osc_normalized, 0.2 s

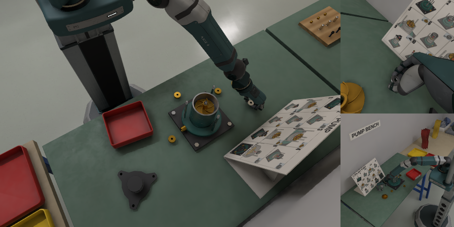R 602 499 20, -9 19 -98, 91 42 -1, 19, tips 16 27 124, 21 60 125, 4 61 124. Base. Camera 841 -34 837, -39 22 -89, 48 88 0

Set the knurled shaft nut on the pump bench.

[0.002, 0.004, -0.016, 0.005, -0.006, 0.001, 0.92, -0.003, -0.006, 0.003, 0.000, 0.006, 0.003, 0.002, 0.006, 0.006, 0.000, 0.000, 0.000]
